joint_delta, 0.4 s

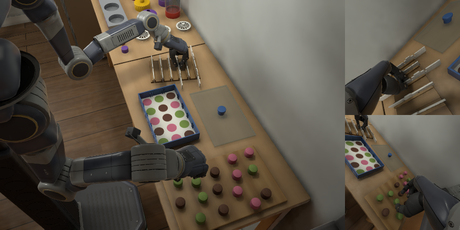R joints -4 2 33 123 28 -98 -42, 378 -260 163, 0 0 -100, 92 39 0, 18, tips 15 24 124, 15 70 125, 6 43 74, -10 40 66, -21 39 60. L joints 13 15 6 80 18 -63 -33, 532 284 32, 0 -1 -100, -99 17 0, 1, tips 15 -39 125, 25 -54 127, 6 -56 126, -10 -41 66, -21 -39 60. Torso joints 726. Base. Camera 249 -578 852, 17 59 -79, 96 -29 0

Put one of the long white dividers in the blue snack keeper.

R500500500500500500500499t500500500i500500500m500500499r500500499l500500500 L500505500519495476509499t500498498i498500498m500500499r500500498l500500499 B500500500
